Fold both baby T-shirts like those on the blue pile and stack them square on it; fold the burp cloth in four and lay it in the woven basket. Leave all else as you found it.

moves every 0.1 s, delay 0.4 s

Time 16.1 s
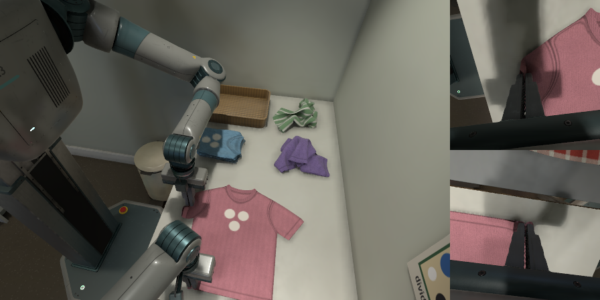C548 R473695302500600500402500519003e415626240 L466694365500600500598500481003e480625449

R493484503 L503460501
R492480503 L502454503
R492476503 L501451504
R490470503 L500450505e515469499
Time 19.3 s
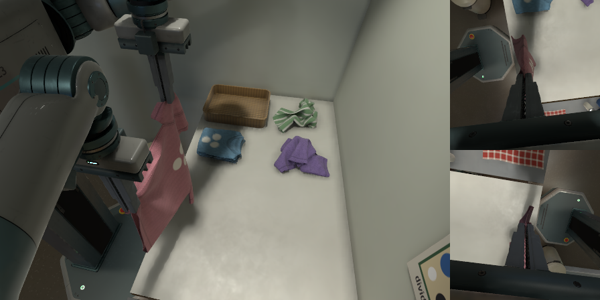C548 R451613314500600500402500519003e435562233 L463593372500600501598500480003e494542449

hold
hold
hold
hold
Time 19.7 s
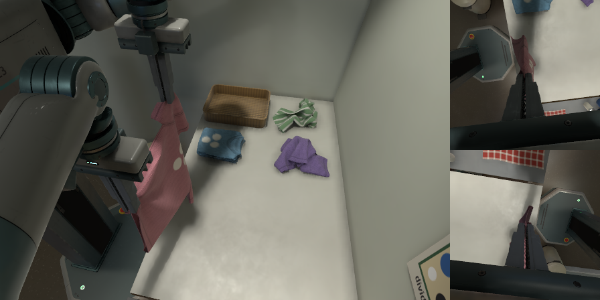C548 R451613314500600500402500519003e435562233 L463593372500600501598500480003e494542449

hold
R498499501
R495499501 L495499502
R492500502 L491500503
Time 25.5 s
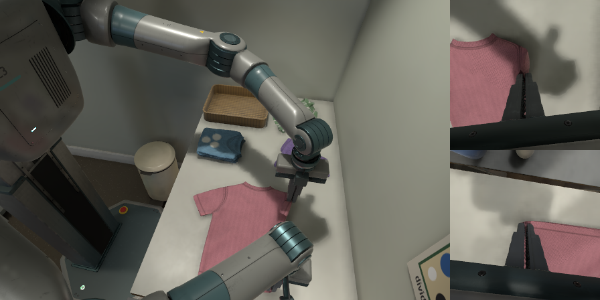C548 R525689298500600500402500519003e451602260 L545675356501600501598500480003e495591424

R497501501 L474509506
R497502501 L474511506e498506511
R497503501 L475513505
R497503501 L478513504
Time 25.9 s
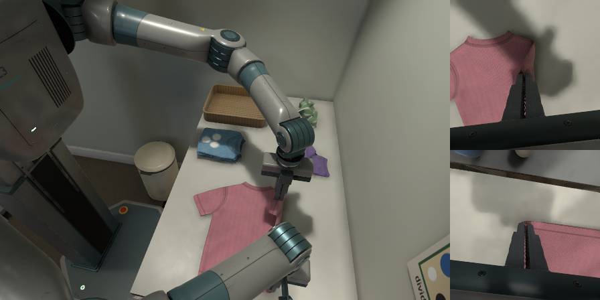C548 R525690298500600500402500519003e451603260 L536675358501600501598500480003e495593431

R497503501 L480516504
R498503501 L481518503
R498503500 L483519503
R498503500 L485520503
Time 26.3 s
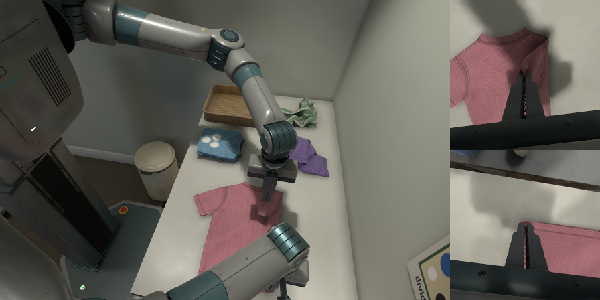C548 R524692299500600500402500519003e451604260 L527680360500600501598500480003e495595437

R498502500 L488518503
R498501500500500500514 L491515503500500500515
R497500500500500500505 L494509502500500500506
R495500501500500500497 L495505501500500500513
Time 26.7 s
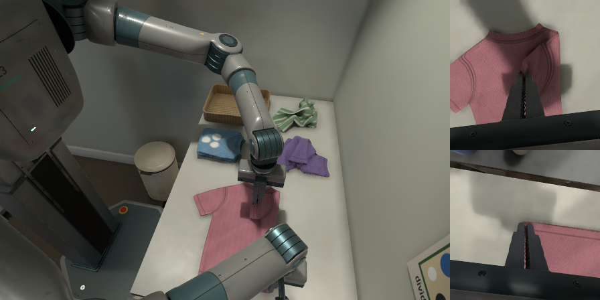C548 R524693299500600500402500519003e450604260 L521687361500600501598500480003e493599439

R494499502 L495501501
R495499502500500500509 L495500501500500500514
R495499502 L495499501
R494500502500500500508 L495498501500500500508
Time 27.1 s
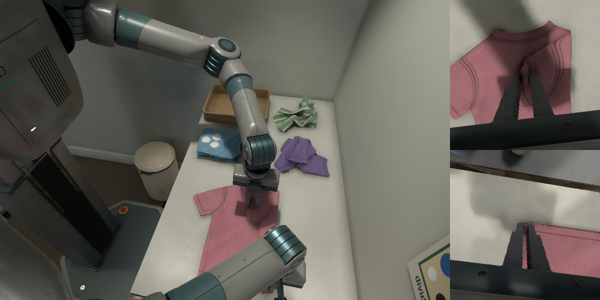C548 R523694299500600500402500519007e450605260 L518692362500600501598500480008e492603440

R494500502 L494498502
R494500502500500500508 L494499502500500500508
R494499502 L494500502
R494500502 L495500501
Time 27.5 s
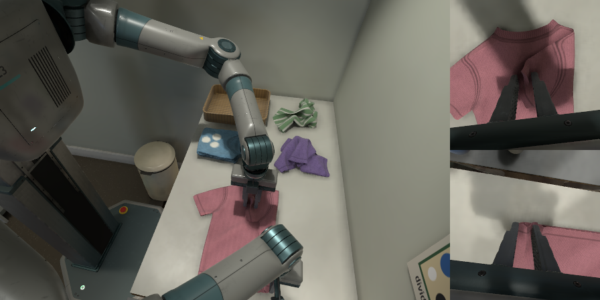C548 R522694299500600500402500519032e449605259 L516692362500600501598500480032e492603440

R495500501
hold
hold
hold
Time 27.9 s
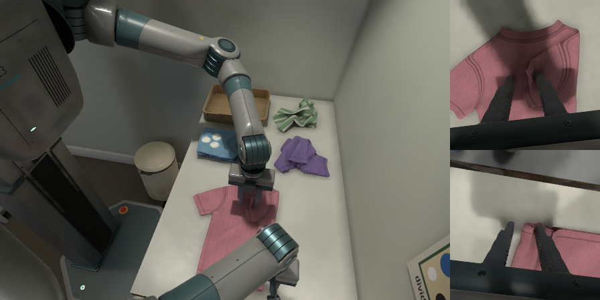C548 R520694300500600500402500519040e448605258 L515692362500600501598500480040e492603441

R501499500 L497499501
R504498499 L496499501
R507498499 L494500501
R509499499 L493500501
R509500500 L490500502
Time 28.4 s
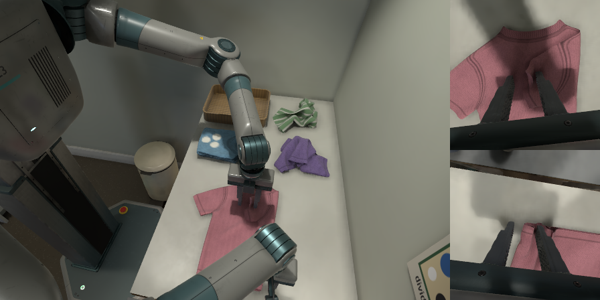C548 R519694300500600500402500519040e448605257 L514692362500600501598500480040e492604441

R508500499 L488499502
R506499499 L486499503
R504498498 L485499503e500499503
R502493499 L483500502
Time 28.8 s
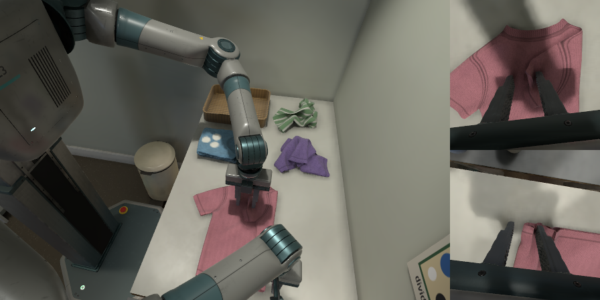C548 R522694299500600500402500519040e449605259 L512693363500600501598500480040e491604442

R501488499500500499503 L482499501
R500484500 L480499502
R497482501500500499495 L478497503500500500497
R487481504 L477491504500500499496
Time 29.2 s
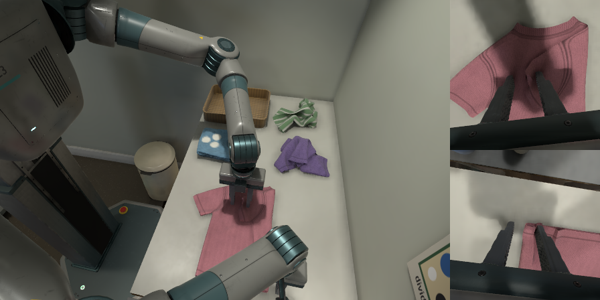C548 R524694299500600500402500519040e451605261 L508693363500600501598500480040e491604444

R476481506499500499488 L477485504499500499497
R463483507499500498500 L476482504499500498500
R456486508 L474483503500500498500
R453492509500500498500 L473488503500500498500
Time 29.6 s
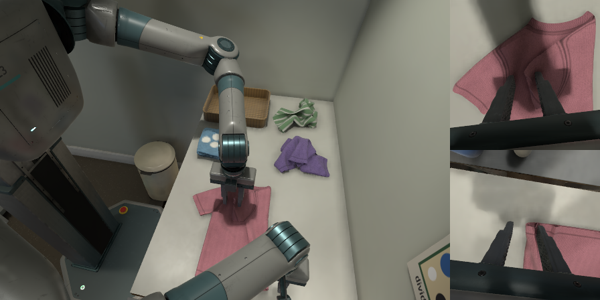C548 R524689299501600500402501519035e450603259 L501692364500600501598500480036e491605445

R454497510500500498500 L473494503500500498500
R453501511 L472498505500500498500
R453503512500500499503 L472499506500500498500
R455504511500500499500 L472499507e499503503
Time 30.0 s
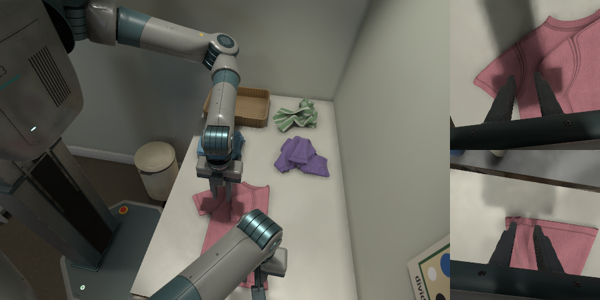C548 R511683301504600499402504519031e445601250 L492686365503600500598497480034e491603449

R458506509500500499496 L474499507500500499500
R464508507e488506492 L477501505
R471510505 L480503504
R477512504 L483507504500500500500
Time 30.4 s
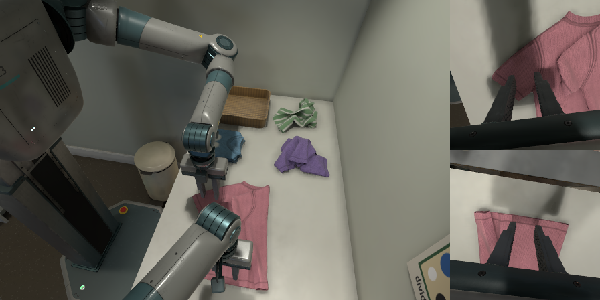C548 R495683305507600498402507519034e437602243 L482686367506600500598494480034e490605450

R481513504 L487510504
R486512503 L491511503
R491510502 L494510502
hold
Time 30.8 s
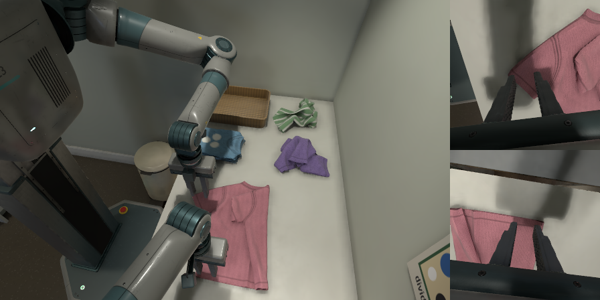C548 R482687307507600498402508519030e432605239 L474686368507600499598493480034e489607450

hold
R499499501 L499500501
hold
hold
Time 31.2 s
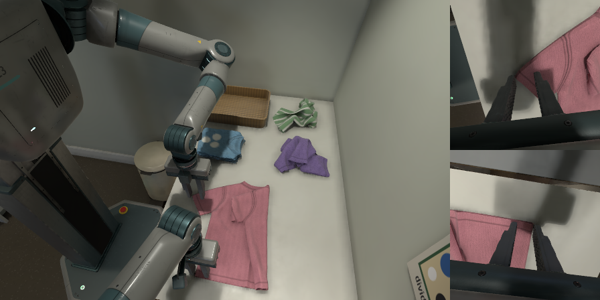C548 R478691308507600499402507519030e429608238 L471690369507600500598493480034e488610450

L506496499
L513493497
L524490496
L532489495
L538492495
L540497494500500500504
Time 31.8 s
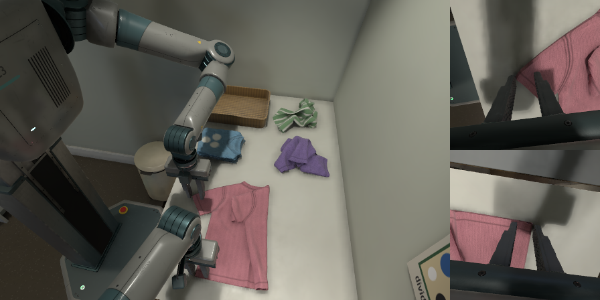C548 R478691308507600499402507519030e429608238 L471690369507600500598493480034e488610451

L542499492
L541500490
L537503492
L530507494499500499500e502498491
